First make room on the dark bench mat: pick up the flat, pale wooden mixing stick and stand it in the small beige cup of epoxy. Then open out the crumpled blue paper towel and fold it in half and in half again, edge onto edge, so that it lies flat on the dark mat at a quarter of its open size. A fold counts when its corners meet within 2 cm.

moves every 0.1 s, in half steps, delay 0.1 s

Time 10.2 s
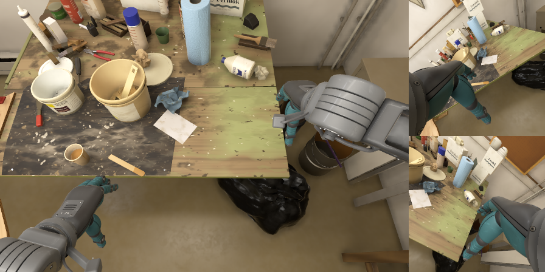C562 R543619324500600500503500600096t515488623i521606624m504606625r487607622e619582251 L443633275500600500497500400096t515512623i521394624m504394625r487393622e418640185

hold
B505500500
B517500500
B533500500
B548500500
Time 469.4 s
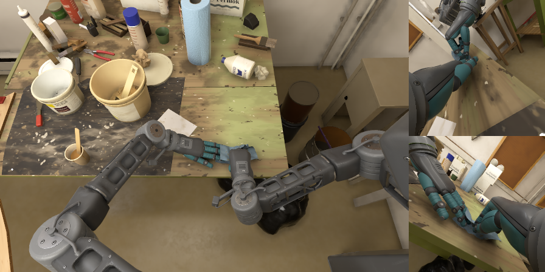C562 R519692330501588548503452588000t512545625i517555626m506545563r490543556e604647310 L489705335520598508403519513029t556396574i526356597m503346601r484356598e424633260

Lr486501498
hold
L497524492m508521518r485501497
L499518493
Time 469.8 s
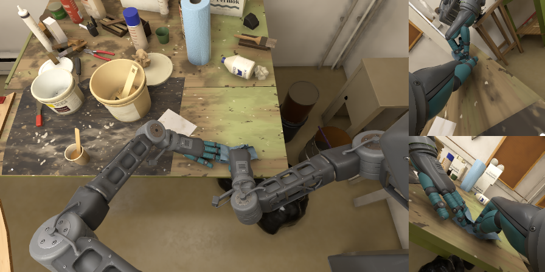C562 R519692330501588548503452588000t512545625i517555627m506545563r490543556e604647310 L489705335520598508403519513029t556396574i526357597m503346601r484355597e424633260

L504508492i506510509
L507502492m509520517r485501499
L509496493i506507507r485501500
L511492494i504504504
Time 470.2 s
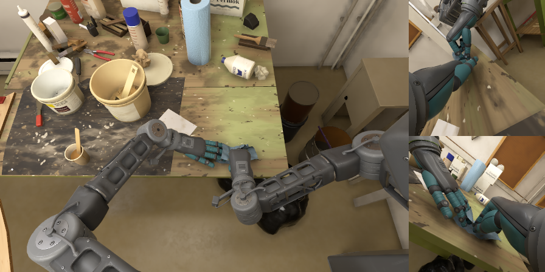C562 R519693330501588548503452588000t512545625i517555627m506545563r490543556e604647310 L490702334518598508402517512024t556396574i529363603m503352607r483359600e423631260

L511488494i503504503m509516512r485498496
L508486497i502500499r486495493
L503486498i497494494m510508505r486494491
L502486499i496492493m510505503r486493490
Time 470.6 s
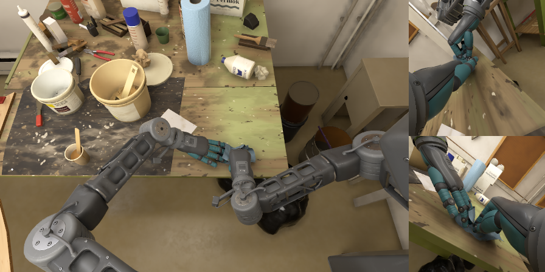C562 R519693330501588548503452588000t513545625i517555627m506545563r490543556e604647310 L491699334515599507402514512019t556396574i531365605m505358613r480359601e423630260

L501490502i496494494m506502501r489494491
Li498497496m503500500r491495491
Li499497497m499497498r493496493
L502494503m498495496r494495492
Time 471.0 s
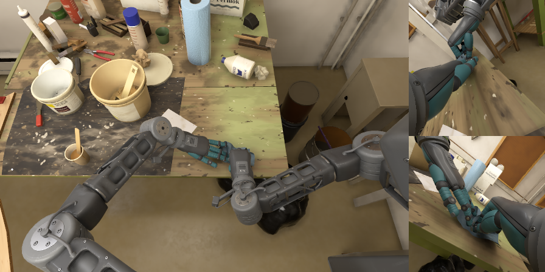C562 R519693329501588548503452588000t513545625i517555627m506545563r490543556e604647310 L491698333512599507401511513022t556396574i527358598m512359613r477355597e423629260

L500494500i500497497m496493494r495495491
L496492495m496491492r496495492
L495490491m495491491r498496494
L493490488m495491491r499497494
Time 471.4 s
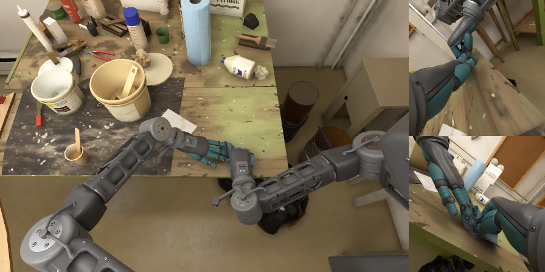C562 R519693329501588548503452588000t513545625i517555627m506545563r490543556e604647310 L490698333511599507401510512026t556396574i526357597m508353609r476352594e423629260

L489490489i501498498m496491490r501498496
L481490489m497493492r503502500
L474490492i500501501m498494492r505503504
L468492495i500501500m499496494r505502504
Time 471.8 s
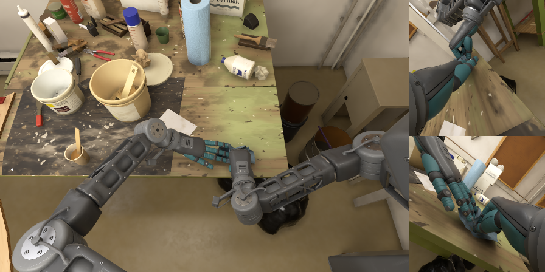C562 R519693329500588548503452588000t513546625i517555627m506545563r490543556e604647310 L487696331512599508401511511031t556396574i527355595m503344599r478352592e420627256

L466494496i500501500m501501501
L466494496i500501501m501503504r502502504
L466488499
L464478503500500503500
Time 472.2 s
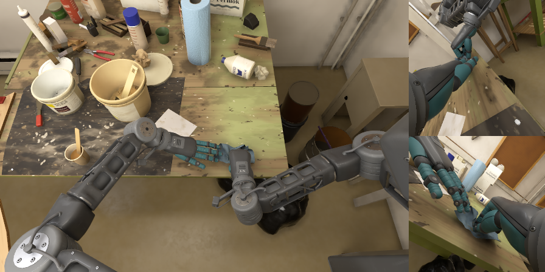C562 R519693329501588548503452588000t513546624i517555627m506545563r490543556e604647310 L480694331513599508401512511029t556396574i527357597m504346601r482354596e419626253

L459468509501498507500m501501501
L456460512500498510500e494476499
L460460514501500507500
L467464510501500507500
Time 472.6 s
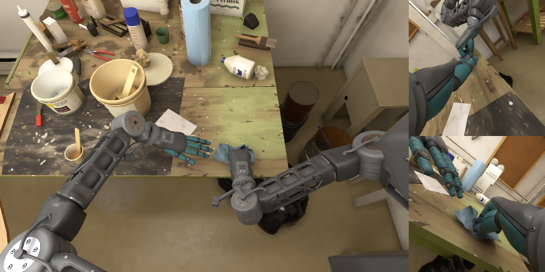C562 R519693329501588548503452588000t513546624i517555627m506545563r490543556e604647310 L472687333508599508401507511029t556396574i527357597m505347602r482355597e418623253

L479480506
hold
hold
hold
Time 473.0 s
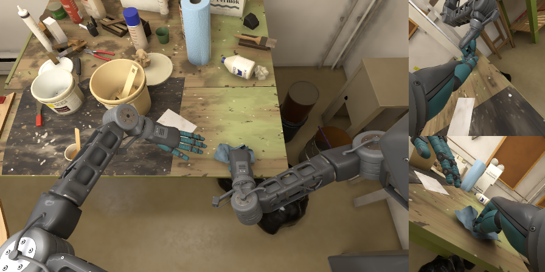C562 R519693329501588548503452588000t513546624i517555627m506545563r490543556e604647310 L468684334506599508401505511029t556396574i527357597m505347602r482355597e418621253

L500500497
hold
hold
L502500496
hold
L502502496
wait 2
L515494491499492506500
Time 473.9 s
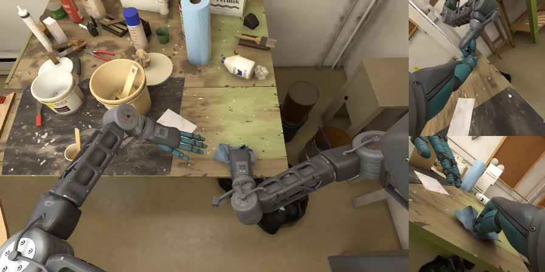C562 R519693329501588548503452588000t513546624i517555627m506545563r490543556e604647310 L469684334506599508401505511029t556396574i527357597m505347602r482355597e418621252

L531484484500486513500
L546476477499478518500
L554472475499474521500
L560470473498472524500
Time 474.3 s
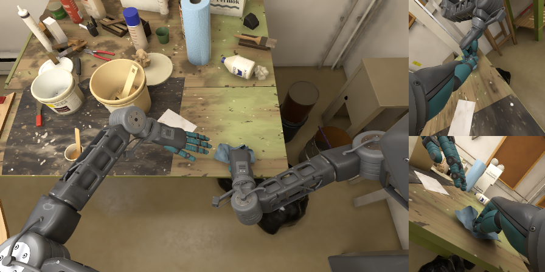C562 R519693329501588548503452588000t513546624i517555627m506545563r490543556e604647310 L473681332497600508400497502029t556396574i527357597m505347602r482355597e417619250

L560472473498472524500
L551486478499478518500
L539502485498484514500
L525520490497492510500
